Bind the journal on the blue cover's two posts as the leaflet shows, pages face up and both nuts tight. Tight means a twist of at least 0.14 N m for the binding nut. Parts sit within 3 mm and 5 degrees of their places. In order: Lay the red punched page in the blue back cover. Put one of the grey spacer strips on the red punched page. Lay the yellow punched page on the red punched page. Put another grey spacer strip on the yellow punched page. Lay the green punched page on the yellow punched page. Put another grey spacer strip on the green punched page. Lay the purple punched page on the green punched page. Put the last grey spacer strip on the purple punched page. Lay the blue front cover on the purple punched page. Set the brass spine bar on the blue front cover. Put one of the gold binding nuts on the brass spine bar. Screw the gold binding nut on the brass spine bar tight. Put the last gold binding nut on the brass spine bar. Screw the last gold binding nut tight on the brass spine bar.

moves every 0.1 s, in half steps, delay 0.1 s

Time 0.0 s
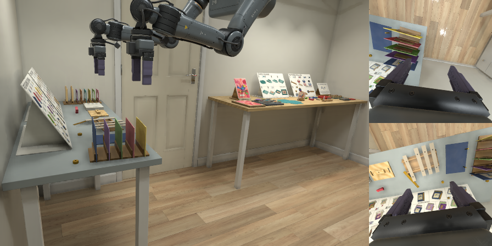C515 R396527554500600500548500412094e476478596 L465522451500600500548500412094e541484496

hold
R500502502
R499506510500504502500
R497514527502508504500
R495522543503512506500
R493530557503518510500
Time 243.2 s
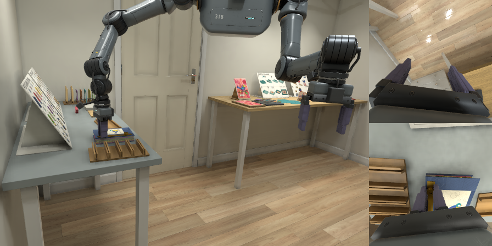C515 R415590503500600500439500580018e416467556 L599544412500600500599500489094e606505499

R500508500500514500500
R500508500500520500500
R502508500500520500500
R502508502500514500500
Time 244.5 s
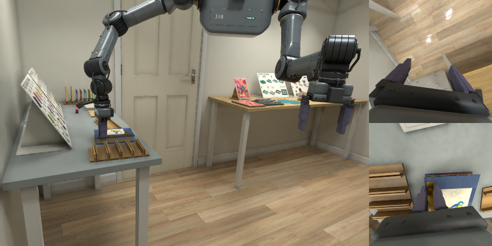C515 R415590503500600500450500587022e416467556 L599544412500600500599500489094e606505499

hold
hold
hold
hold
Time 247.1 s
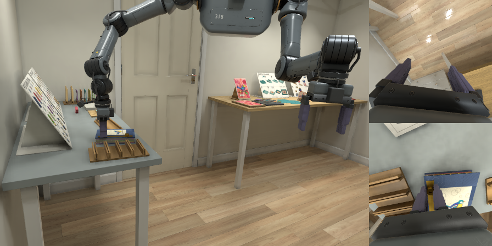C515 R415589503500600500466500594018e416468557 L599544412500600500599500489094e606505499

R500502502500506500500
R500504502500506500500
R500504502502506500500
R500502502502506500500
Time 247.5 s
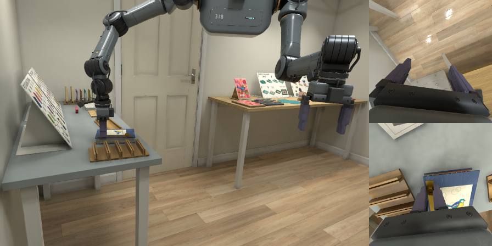C515 R415589503501600500470500596018e416468557 L599544412500600500599500489094e606505499

R500502502500506500500
R500504502500506500500
R500504502500506500500
R500502502500506500500
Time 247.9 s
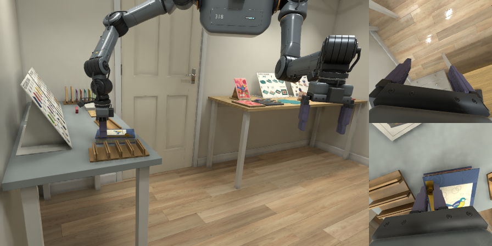C515 R415589503501600500474500597018e416468557 L599544412500600500599500489094e606505499

R500502502500506500500
R500502502500506500500
R500504502500510500500
R500504502500514500500
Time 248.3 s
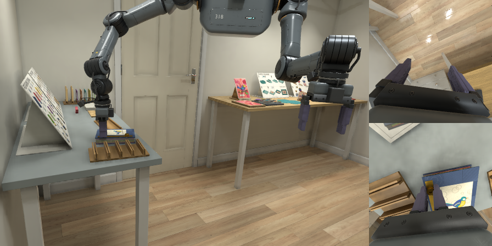C515 R415589503501600500480500598018e416468557 L599544412500600500599500489094e606505499

hold
hold
R500500500
hold
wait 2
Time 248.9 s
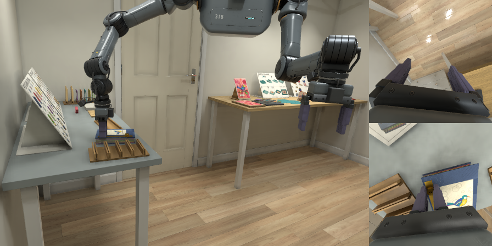C515 R415589503501600500483500599018e416468557 L599544412500600500599500489094e606505499

R500500500500500500515
R500500500500500500508
hold
hold
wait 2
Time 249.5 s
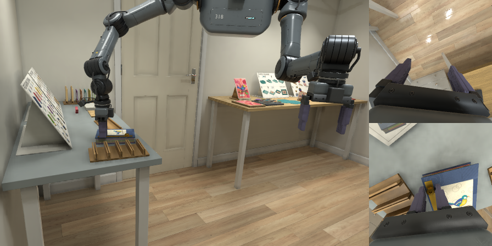C515 R415589503501600500483500599026e416468557 L599544412500600500599500489094e606505499

hold
R502500502
R504498503500500500474
hold
hold
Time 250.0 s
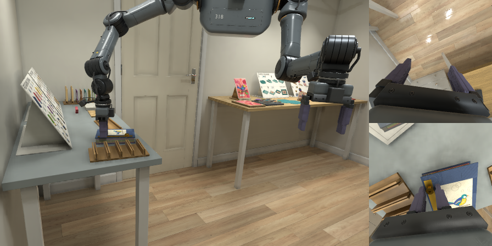C515 R416589504501600500483500599026e416468558 L599544412500600500599500489094e606505499

hold
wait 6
R502500500
hold
R502502500502502500500
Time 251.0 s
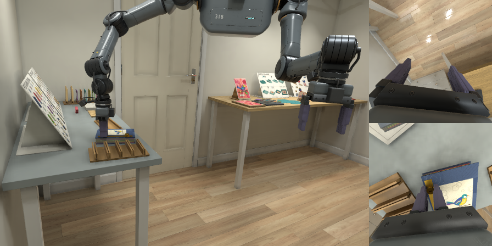C515 R416589504501600500483501599018e416468558 L599544412500600500599500489094e606505499

hold
R502500502500500500500
hold
R500502500
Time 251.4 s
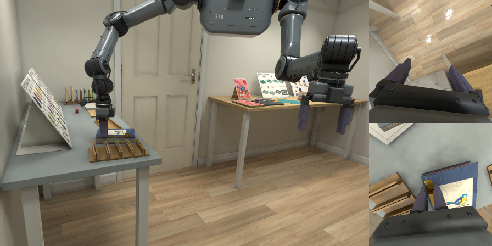C515 R416589504501600500484500599018e416468558 L599544412500600500599500489094e606505499

R500506500
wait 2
R500506500500506500500
R500506500500512500500
R500506500500514500500
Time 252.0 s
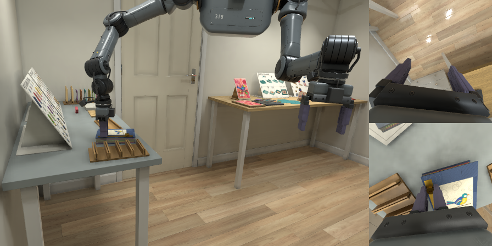C515 R416589504501600500488500599018e417468558 L599544412500600500599500489094e606505499

R500506500500516500500
R500504500500516500500
R500504500500516502500
R500506500500516502500
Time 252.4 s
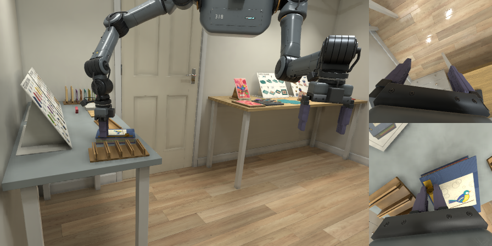C515 R416589504500600501499499600018e417469558 L599544412500600500599500489094e606505499

R500506500498516500500
R502506500498516500500
R502504500500514500500
hold
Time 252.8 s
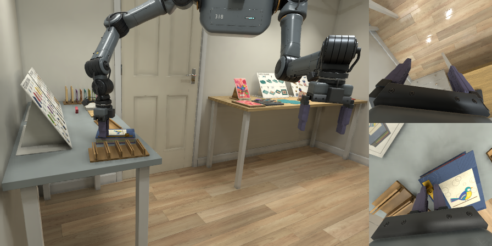C515 R416590504500600500510500600018e417469558 L598544412500600500599500489094e606505499

hold
R502500500500500500500
hold
R500500500
hold
hold
R500500500500500500518
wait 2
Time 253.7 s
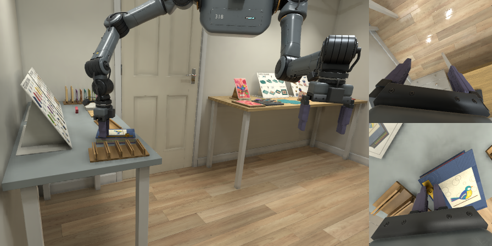C515 R416590504500600500510500599018e417469558 L599544412500600500599500489094e606505499

hold
hold
hold
R500498500
R500494502500502500500
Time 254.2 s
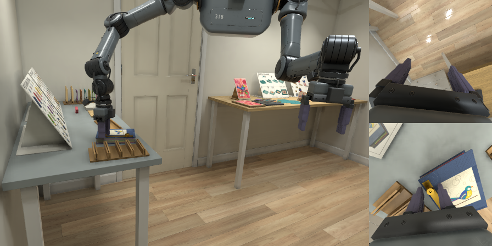C515 R416589504500600500510500599036e417469558 L599544412500600500599500489094e606505499

R500478502500502500540
R500456502500502500540
R500440500500502500540
R500432500500500498540
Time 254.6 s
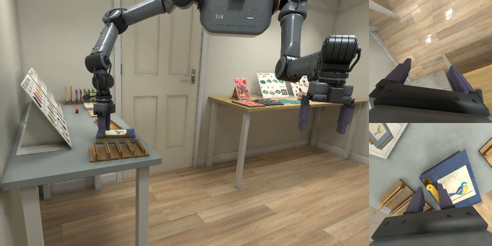C515 R416581504500600500512500599040e414462560 L599544412500600500599500489094e606505499

R500440498500500498540
R498458500500500500540
R500478500
R500492500
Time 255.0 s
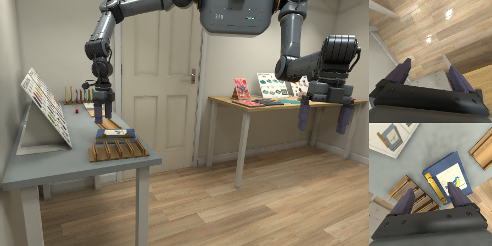C515 R416571504500600500512500599094e411453560 L599544412500600500599500489094e606505499

hold
hold
hold
hold
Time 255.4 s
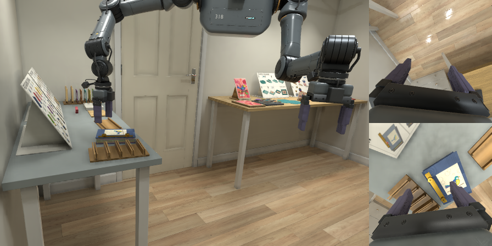C515 R416571504500600500512500599094e411452560 L599544412500600500599500489094e606505499

hold
hold
hold
hold
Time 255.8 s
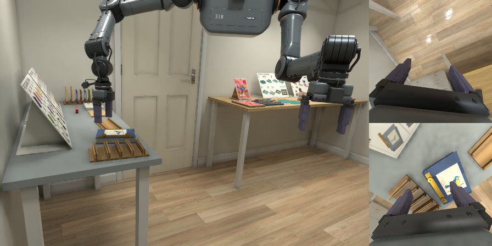C515 R416571504500600500512500599094e411453560 L599544412500600500599500489094e606505499

done
